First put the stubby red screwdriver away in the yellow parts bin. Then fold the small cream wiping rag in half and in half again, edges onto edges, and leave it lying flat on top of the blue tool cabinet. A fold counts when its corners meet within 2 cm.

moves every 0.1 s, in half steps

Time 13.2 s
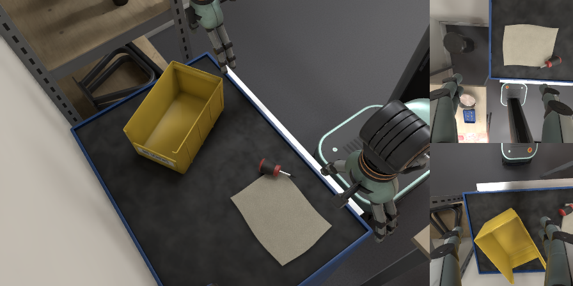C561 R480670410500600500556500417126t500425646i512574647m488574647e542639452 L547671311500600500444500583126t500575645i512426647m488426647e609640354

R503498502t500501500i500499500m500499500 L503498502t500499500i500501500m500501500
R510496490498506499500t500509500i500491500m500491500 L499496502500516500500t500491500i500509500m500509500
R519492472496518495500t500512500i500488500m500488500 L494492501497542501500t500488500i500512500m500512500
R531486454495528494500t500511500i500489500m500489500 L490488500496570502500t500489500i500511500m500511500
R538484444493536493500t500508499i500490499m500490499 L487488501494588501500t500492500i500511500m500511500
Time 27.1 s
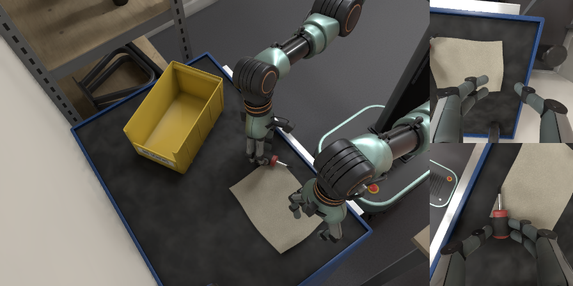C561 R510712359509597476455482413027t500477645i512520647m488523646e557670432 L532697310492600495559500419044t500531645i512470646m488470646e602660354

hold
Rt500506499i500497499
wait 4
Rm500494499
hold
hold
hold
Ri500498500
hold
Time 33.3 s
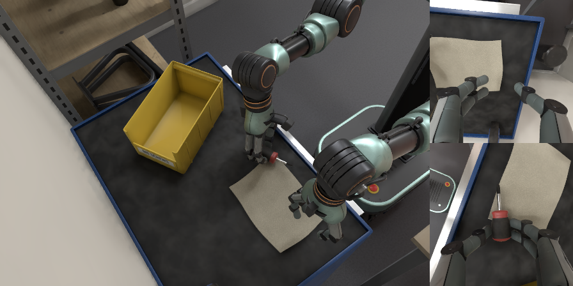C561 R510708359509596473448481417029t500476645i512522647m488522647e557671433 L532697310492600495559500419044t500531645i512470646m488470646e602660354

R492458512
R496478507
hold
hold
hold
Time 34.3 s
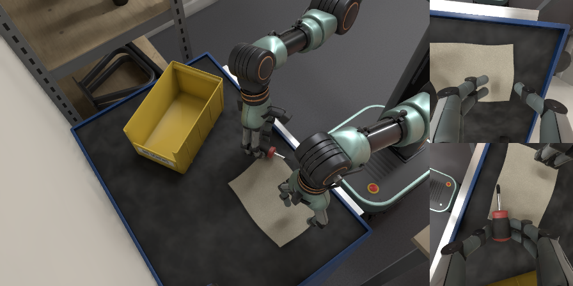C561 R508704360509596473448481417029t500476645i512522647m488522647e556669433 L527706320497600498560500420044t500531645i512470646m488470646e599660358

L490532547503498495500
L496530531502498497500
L498530518
L502530508
L504528505
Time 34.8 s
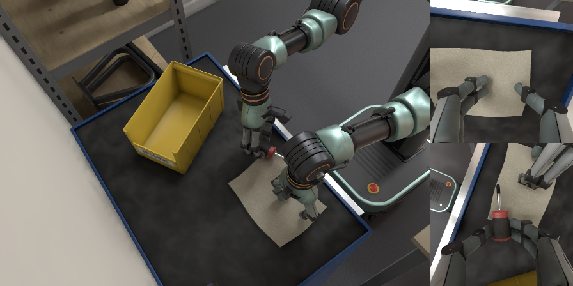C561 R508704360509596473448481417029t500476645i512522647m488522647e556669433 L526714326500600500561500420044t500531645i512470646m488470646e597659361

L505520503500500500500
hold
hold
hold
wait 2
L508498503
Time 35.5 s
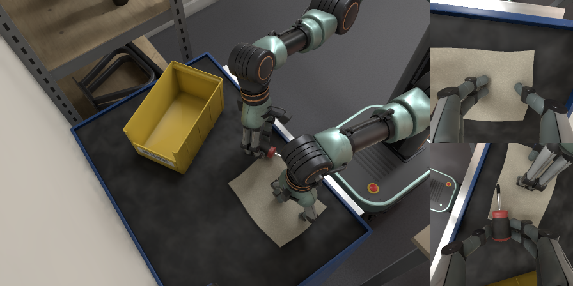C561 R508704360509596473448481417029t500476645i512522647m488522647e556669433 L525716326500600500561500420044t500531645i512470646m488470646e597659361

hold
hold
Li500499500
Li500499501
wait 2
L505502503
L505504503m500499501
hold
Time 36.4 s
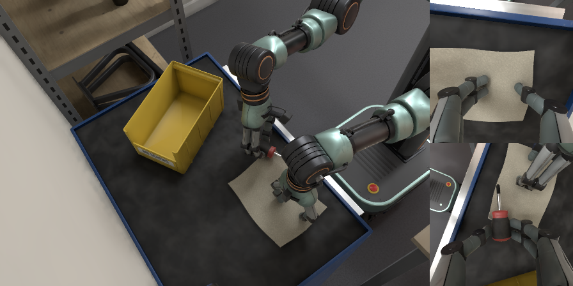C561 R509704360509596473448481417029t500476645i512522647m488522647e556669433 L526716326500600500561500420044t500531645i512470647m488470646e598660361

Li500499500
L505504503
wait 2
Lm500499500
L506506502
Ri500490497m500490498
R501496506t500510497i500492498m500492498
R499496509t500509497i500493498m500493498
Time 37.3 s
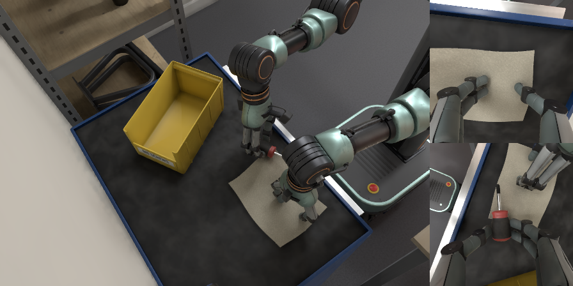C561 R509704361509596473448481417029t500476645i512522647m488523647e556669433 L526716326499600500560500420044t500531645i512470646m488470647e598659361

R495496511t500508498m500494498
R495494511t500507498i500494498 L507506504
R497494512
R499494512t500507498m500495499
R497494512t500506498i500495499
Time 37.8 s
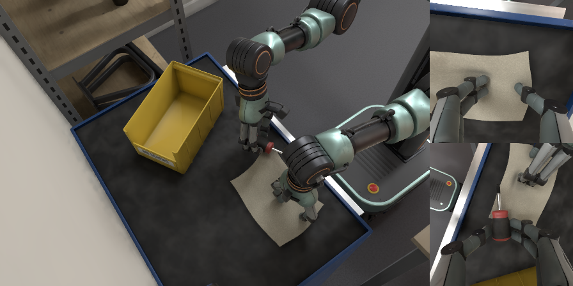C561 R507703363509596473448481417029t500476645i512522647m488523647e555670434 L526716326499600500561500420044t500531645i512469646m488470647e598660361

R497492512
R495492514
R497494512
R495494511 L506506502i500501501
R496492509 Lt500500501
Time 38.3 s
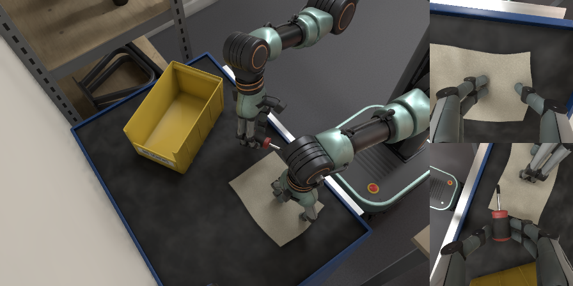C561 R506702366509596473448481417030t500476645i512522647m488523647e554671435 L526716326499600500561500420045t500531645i512469647m488470646e598660361

R496492509
R498492511 Li500502500
R498494511
Lt500501500
hold
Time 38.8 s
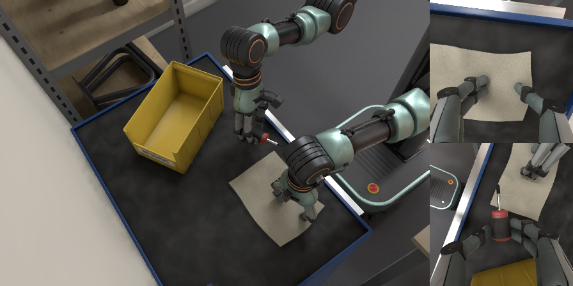C561 R505701368509596473448481417030t500476645i512522647m488523647e553671436 L525716326499600500561500420044t500531646i512469647m488470646e598660361

hold
Li500502500
hold
R501498498
Lt500501499
R501498498
hold
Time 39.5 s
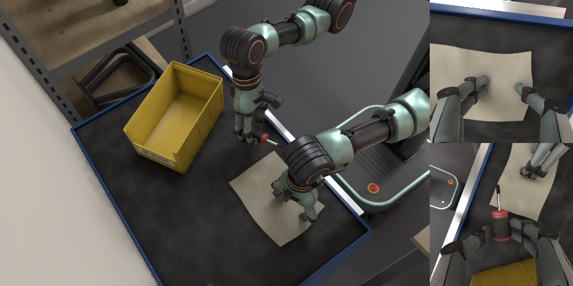C561 R504701367509596473448481417030t500476645i512522647m488523647e553671436 L525716326499600500561500420044t500531645i512470647m488470646e598660361

hold
R492478509497510501500 L508496503m500498501
R479456517493522503500t500511497i500491497m500491498 L508484503t500500501
R465436527491530503500t500518493i500485495m500486495 L506468502
R458424534489536505500t500522491i500483493m500483494 L507456500499500502500m500501500
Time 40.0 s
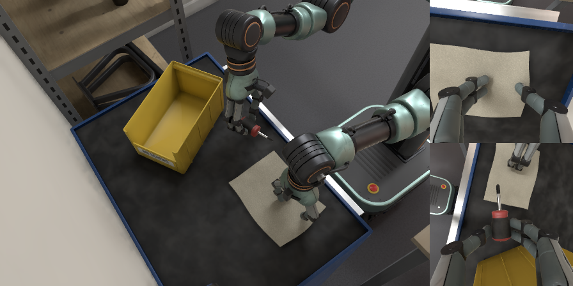C561 R499691371502595467436476427028t500477645i512521647m488522647e551671437 L526712325500600500561500420045t500532646i512471647m488469647e598660361

R446420541487542505500i500483494m500483494 L509452494498500503500t500499500i500499500m500501499
R432430546486550507500i500483494 L516456487498502503500
R422450551484552506500 L517460482498502503500
R413464557484552506500 L518462481498502503500
R412480559487546505500 L515466481
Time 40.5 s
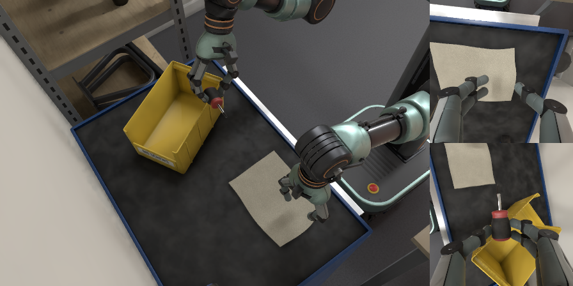C561 R478677383481589459413465466028t500477645i512521646m488522647e543670445 L529702321496600498560501420044t500531646i512471647m488470646e599662359

R416490556488538507500 L512472486498500503500
R428514545492522504500 L509484494
R441538530
R461556507
R480566491
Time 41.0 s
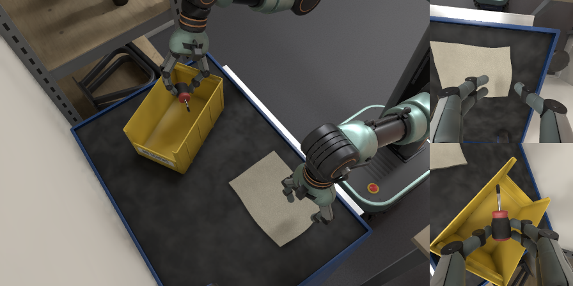C561 R462686391473587458410462479028t500477645i512521646m488522647e538670453 L529699319495600497560501420044t500531646i512470647m488470646e600662358

R491572482
R493570478
R494566481
R494558484
R495546487
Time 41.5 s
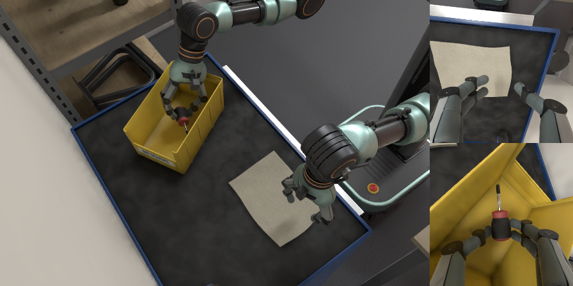C561 R459704385473587458410462479028t500477645i512521646m488522647e539672452 L529699319495600497560501420044t500531646i512470647m488470646e600662358

R497534491
R497526493
R499524494
R500522493
R500522493
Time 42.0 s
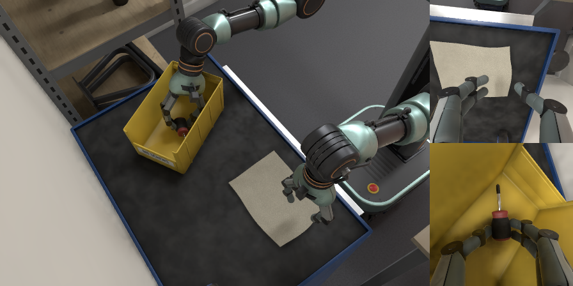C561 R457712383473587458410462479028t500477645i512521646m488522647e539671451 L529699319495600497560501420044t500531646i512470647m488470646e600662358

R502512497
hold
hold
R503496502
hold
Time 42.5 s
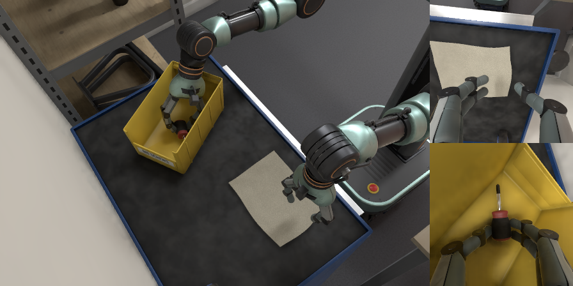C561 R457713382473587458410462479028t500477645i512521646m488522647e539670451 L529699319495600497560501420044t500531646i512470647m488470646e600662358

hold
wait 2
R505496503 L502496501
hold
R505496503
L504498501
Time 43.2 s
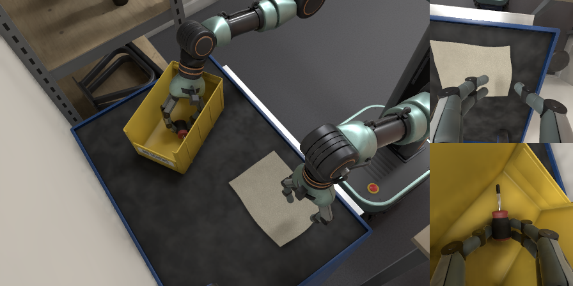C561 R457713383473587458410462479028t500477645i512521646m488522647e539670451 L529699319495600497560501420044t500531646i512470647m488470646e599661358

hold
hold
Rt500511497i500491498m500491498
Rt500501500i500499500m500499500
Rt500498500i500501500m500501500
Rt500498500i500503500m500503500
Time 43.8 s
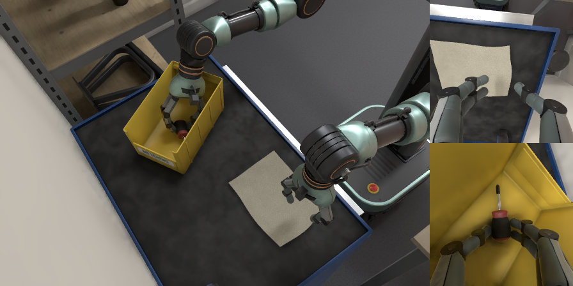C561 R457713383473587458410462479031t500475646i512522647m488523647e539670451 L529699319495600497560501420044t500531646i512470647m488470646e600661358

Rt500497500i500504500m500504500
Rt500495500i500507500m500506500
hold
hold
L503498502
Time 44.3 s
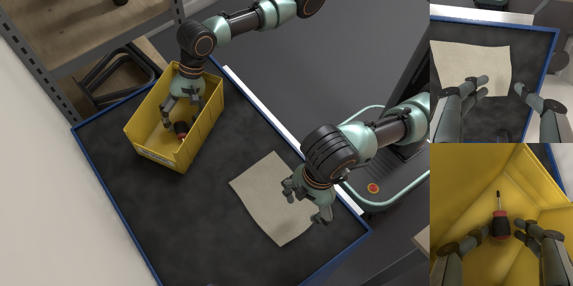C561 R457713383473587458410462479043t500469645i512530647m488530647e539670451 L529699319495600497560501420044t500531646i512470647m488470646e600661358

hold
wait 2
R507482507 Lt500499500i500501500
R508466513 Lt500490498i500507499m500507499
R510456517 Lt500496500i500503500m500503500
R515452517 L504500501t500492498i500507499m500506499
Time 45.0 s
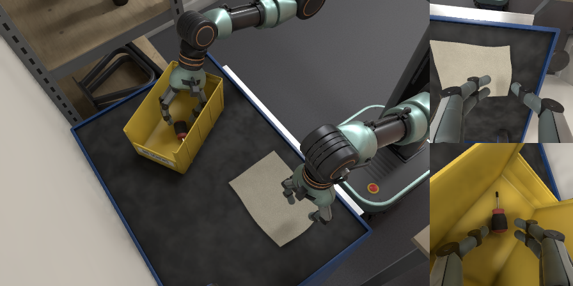C561 R458706385473587458410462479043t500469645i512530647m488530647e539672452 L529699319495600497560501420035t500525645i512474646m488473646e599661358

R515442517 L506510495501500498500t500502501i500500501m500501501
R515434517 L508524488i500499500
R517424521 L511536483502500497500
R519420525 L512542482502500497500
R520414531503500502500 L510538485
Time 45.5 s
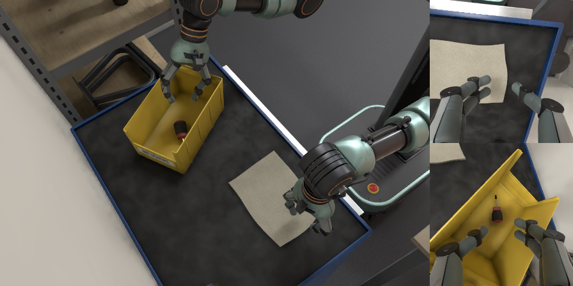C561 R462688390473587458410462479043t500469645i512530647m488530647e539672454 L530708315498600499560500420036t500527646i512474646m488474647e600660356

R525418534507498504500 L507532493
R532432539515494510500 L507526497500500500500
R535448541520492513500 L507526500
R536466536523490513500 L504522501
R530478527519492511500 L504522501
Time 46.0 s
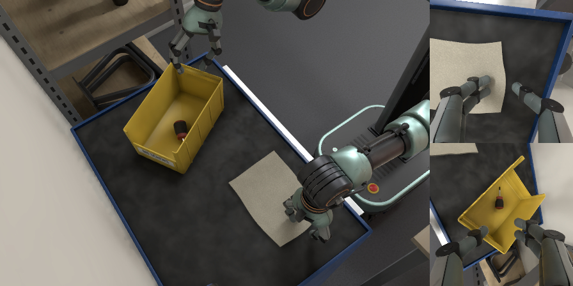C561 R470674400466589469416457468043t500469645i512530647m488530647e540673452 L531715314498600499560500420036t500527646i512474646m488474647e601660355

R518486517512496508500 L503512502
R507494507505498503500 L505504503
hold
hold
hold
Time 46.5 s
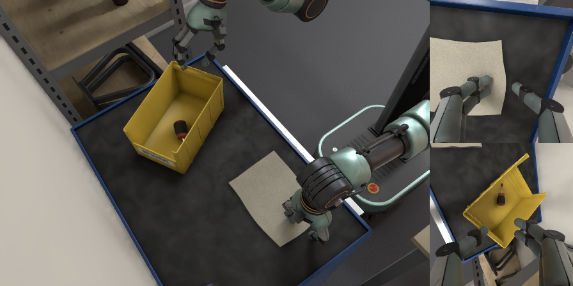C561 R471673401464589472417456465043t500469645i512530647m488530647e541674451 L530716314498600499560500420036t500527646i512474646m488475647e601659355

Li500499501
Lm500499500
R503498499
hold
Lm500499499
R502498501
hold
Lm500499500
L505502503m500500501
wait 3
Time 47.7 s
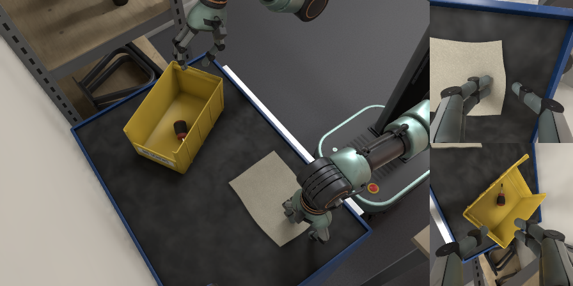C561 R471673401464589471417456465043t500469645i512530647m488530647e541674451 L530716314498600499560501420035t500527646i512475647m488474646e601659355

Li500498500
L506502502
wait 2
Lt500494500i500504501m500505500
hold
Lt500494500i500504500m500505500
Lt500494500i500505500m500505500
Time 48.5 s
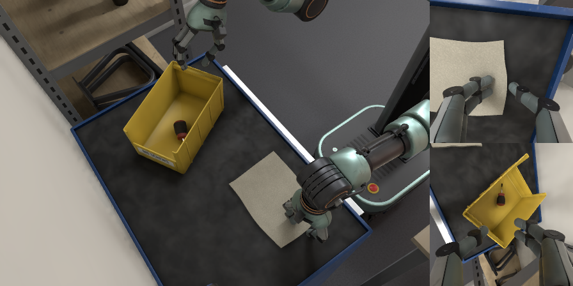C561 R471673401464589471417456466043t500469645i512530647m488530647e541674451 L530716314498600499560501420026t500521646i512478646m488478647e601659355

L506502502t500494500i500505500m500505500
Lt500494500i500505500m500505500
Lt500494500i500505500m500505500
Lt500494500i500504500m500505500
Lt500494500i500504500m500505500
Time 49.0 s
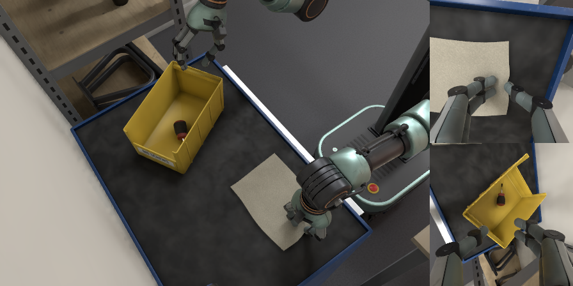C561 R471673401464589471417456466043t500469645i512530647m488530647e541674451 L530716314498600499560501420011t500512646i512484646m488485647e601659355

L506504502t500494499i500504500m500505500
Lt500494499i500504500m500505500
Lt500494500i500504501m500505500
Lt500495500i500504501m500505500
Lt500494500i500504501m500506500
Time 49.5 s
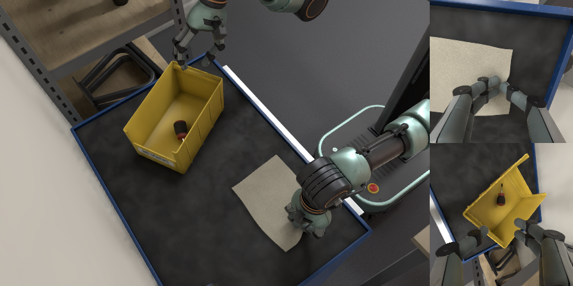C561 R471673401464589471417456466043t500469645i512530647m488530647e541674451 L530716314498600499560501420000t500506646i512490647m488490647e601659355

Li500505500m500506499
Li500506500m500507499
Li500506500m500507499
Li500506500
Li500507499m500507499
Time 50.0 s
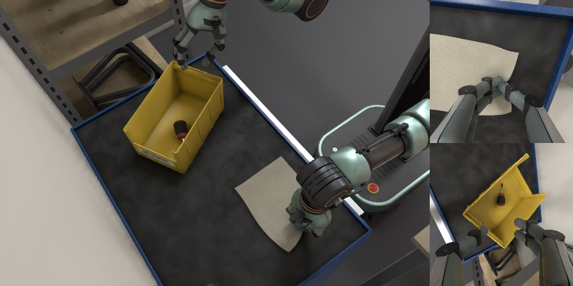C561 R471673401464589471417456466043t500469645i512530647m488530647e541674451 L530716314498600499560501420000t500504647i512495648m488495647e600659355

Lt500486492i500510495m500510495
Lt500475484i500519489m500519489
Lt500468477i500525485m500524485
Li500521487
Lt500474481
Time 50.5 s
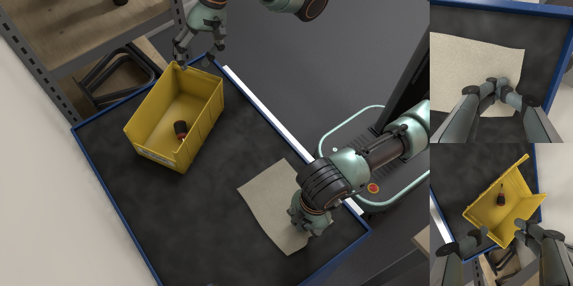C561 R471673401464589471417456465043t500469645i512530647m488530647e541674451 L530717314498600499560500420000t500492641i512505642m488503643e601659355

Lt500478483i500516490m500519489
Lt500482486m500515491
hold
L509492501
L512486496t500484488
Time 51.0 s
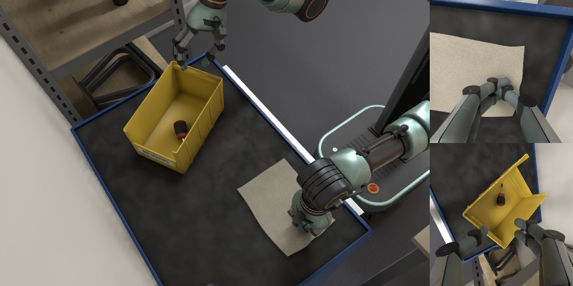C561 R471673401464589471417456465043t500469645i512530647m488530647e541674451 L531716313498600499560500420000t500490639i512505642m488504642e601660355

L516482491
L519478486
L520480485
L520484485
L515488488t500516506i500491505m500492504
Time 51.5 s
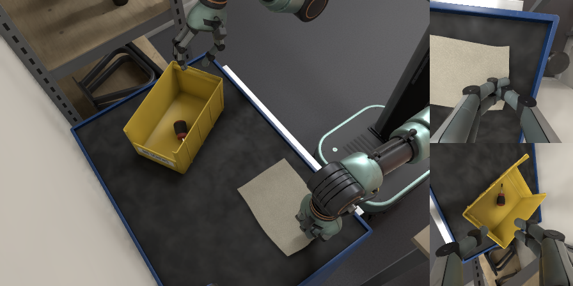C561 R471673401464589472417456465043t500469645i512530647m488530647e541674451 L534712309498600499560500420000t500490640i512505642m488504643e603662353

hold
Lt500514505
hold
hold
Lm500493503
Li500492503
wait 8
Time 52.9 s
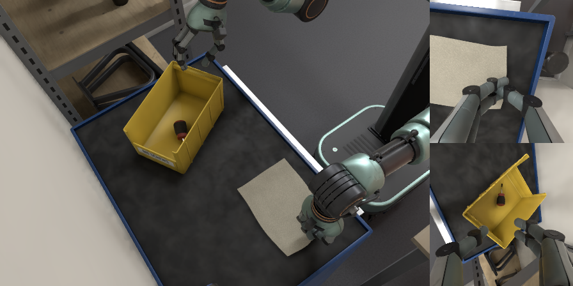C561 R471673401464589472417456465043t500469645i512530647m488530647e541674451 L535712309498600499560500420000t500495640i512504643m488503644e603661352

L506496502507502504500m500492503
L509496501513504509500t500517506i500486504m500486504
L510496500515506510500t500526506i500481503m500477504
L508498498512506508500t500531505i500475503m500471503
Lt500525505
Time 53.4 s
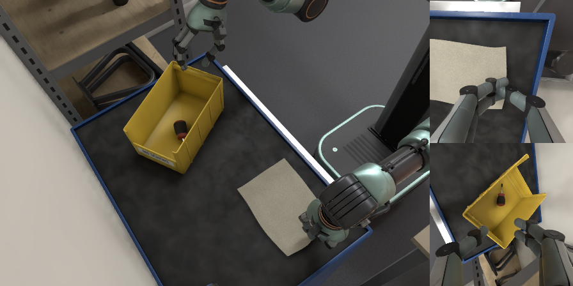C561 R471673401464589472417456465043t500469645i512530647m488530647e541674451 L535712308493599508556511418000t500499638i512502641m488500641e605662350

Lt500526507
L502496504501500503500t500513502i500485502
Lt500507501
L506498502500500500500
hold
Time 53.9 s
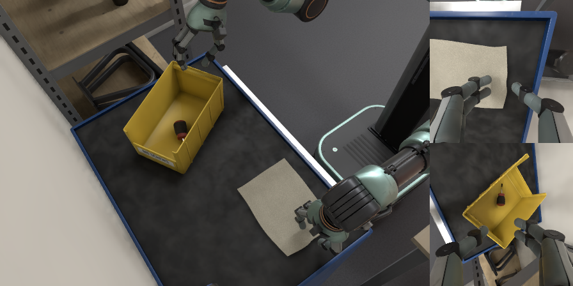C561 R471673401464589472417456465043t500469645i512530647m488530647e541674451 L535712308492599509556512418035t500527645i512475646m488475646e605662349

hold
hold
hold
L504496505
L504498505
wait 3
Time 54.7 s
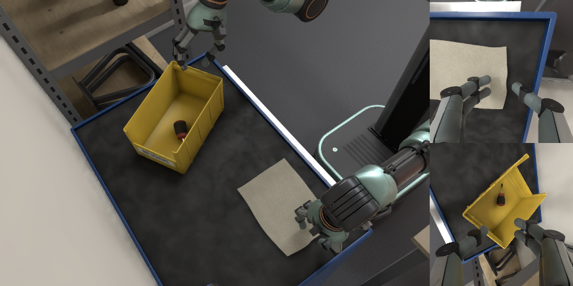C561 R471673401464589472417456465043t500469645i512530647m488530647e541674451 L535712308492599509556512418035t500527645i512474646m488475646e605662349

L502506504499502502500
L499516504498502503500
L498520506
L498514506
L499506504
